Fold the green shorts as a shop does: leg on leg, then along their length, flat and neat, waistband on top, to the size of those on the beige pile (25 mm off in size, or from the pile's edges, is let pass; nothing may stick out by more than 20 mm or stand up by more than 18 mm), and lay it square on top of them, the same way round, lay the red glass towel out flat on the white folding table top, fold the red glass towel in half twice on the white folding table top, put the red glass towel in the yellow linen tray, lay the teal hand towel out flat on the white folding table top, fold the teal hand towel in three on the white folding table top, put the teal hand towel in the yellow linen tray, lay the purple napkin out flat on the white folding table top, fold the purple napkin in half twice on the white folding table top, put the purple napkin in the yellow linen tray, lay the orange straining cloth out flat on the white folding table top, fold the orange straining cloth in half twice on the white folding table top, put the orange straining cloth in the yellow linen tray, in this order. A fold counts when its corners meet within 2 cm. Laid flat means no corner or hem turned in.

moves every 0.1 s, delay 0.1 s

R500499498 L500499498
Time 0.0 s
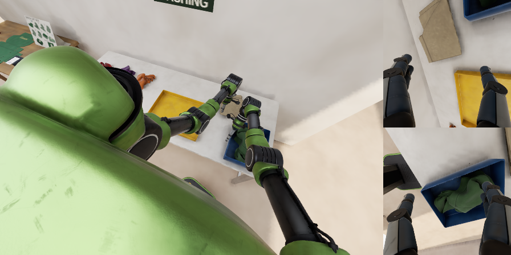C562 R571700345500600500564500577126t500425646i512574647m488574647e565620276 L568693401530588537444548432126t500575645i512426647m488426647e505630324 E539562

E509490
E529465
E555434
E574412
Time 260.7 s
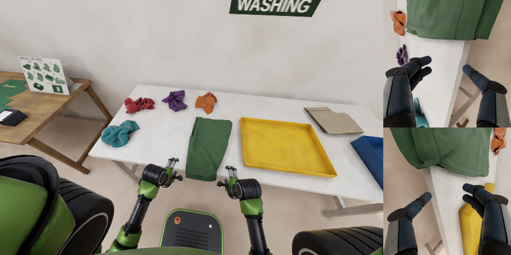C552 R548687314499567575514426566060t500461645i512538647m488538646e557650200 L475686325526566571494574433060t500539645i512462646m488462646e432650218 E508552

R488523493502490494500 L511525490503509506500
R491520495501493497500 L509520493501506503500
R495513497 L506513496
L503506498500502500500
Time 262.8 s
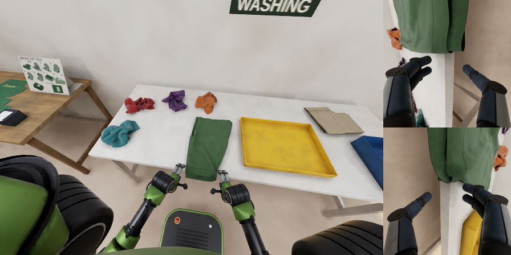C552 R540695312494565576499424565060t500461645i512538647m488538646e566649198 L482695321530566569480575437060t500539645i512462646m488462646e424650220 E508552

R480499503500497500500 L517499498500503500500
R481498503500497500500 L517499498500503500500
R481497504500495500500 L517499498499504500500
R483496505500495501500t500504500i500496500m500496500 L516497499499504500500t500496500i500504500m500504500
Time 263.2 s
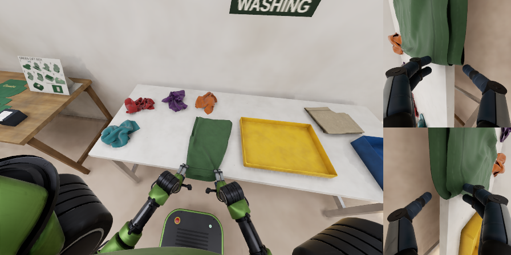C552 R533695313491565575497424565060t500461645i512538647m488538646e569650203 L488695320532565569478575438060t500539645i512462646m488462646e423651224 E508552

R487492508500496501500t500505500i500495500m500495500 L512494503499504500500t500495500i500505500m500505500
R493489510i500495500 L508491507
R497489510500499500500t500505500i500495500m500495500 L505490509t500495500i500505500m500505500
R500491508m500498500 L502491507t500497500i500502500m500502500
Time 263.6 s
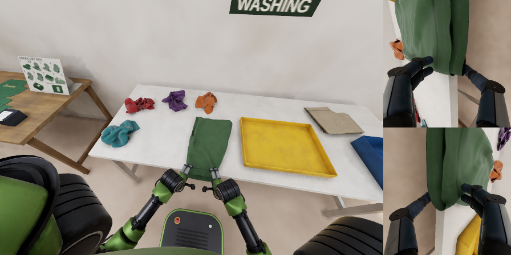C552 R528693316487565575495424565052t500465645i512534647m488534646e568652207 L493693321535566566475575438052t500535645i512466647m488466647e424652228 E508552

R501494505t500514497i500489498m500490498 L501494504t500487497i500510498m500510498
Rt500504499i500496499m500497499 Lt500496499i500504499m500504499
Rt500514497i500489498m500489498 Lt500485497i500512498m500512498
Rt500495502i500504501m500503501 Lt500505502i500497501m500497501
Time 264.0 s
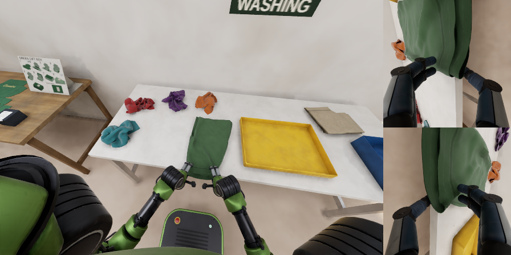C552 R528690318487565575495424565035t500474644i512526646m488527645e567653209 L493691323535566566475575438037t500526644i512473645m488473645e426653229 E508552

Lt500505502
hold
L500500500
Rt500505500i500495500m500496500 Lt500495500i500504500m500504500
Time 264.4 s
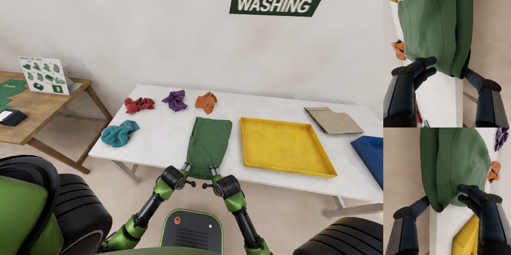C552 R528690318487565575494424565041t500471645i512529647m488529646e567653209 L494691323535566566475575438042t500530645i512471646m488471646e426653229 E508552

Rt500505500i500495500 Lt500495500
Rt500505500i500495500 Lt500495500
Rt500505500i500495500m500496501 Lt500495500i500504500m500504500
Rt500505500i500495500m500496501 Lt500495500i500504500m500504500
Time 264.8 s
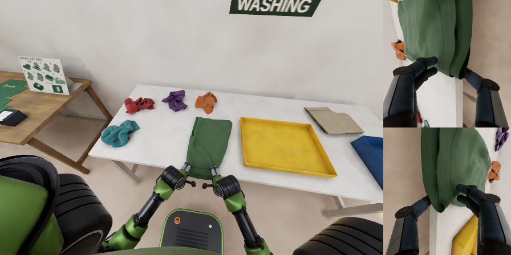C552 R528690318487565575494424565034t500474646i512525647m488526646e567653209 L494691323535566566475575438035t500526645i512474646m488474646e426653229 E508552

Rt500505500i500495500m500496500 Lt500495500i500504500m500504500
Rt500505500i500495500m500494500 Lt500495500i500504500m500504500
Rt500505500i500495500m500494500 Lt500495500i500504500m500504500
Rt500505500i500495500m500495500 Lt500495500i500504500m500504500
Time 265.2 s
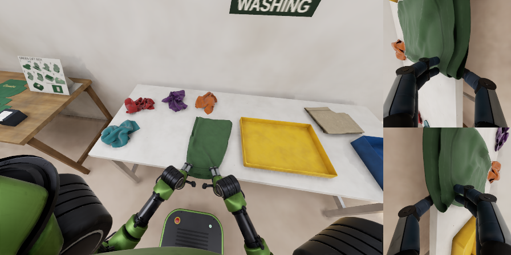C552 R528690318487565575494424565024t500479646i512520647m488522647e567653209 L494691323535566566475575438025t500521646i512478646m488478646e426653229 E508552

Rt500506500i500495500m500495500 Lt500495500i500504500m500504500
Rt500506500i500495500m500494500 Lt500495500i500504500m500504500
Rt500506500i500495500 Lt500495500i500504500m500504500
Rt500506500i500495500m500494500 Lt500495500i500504500m500504500
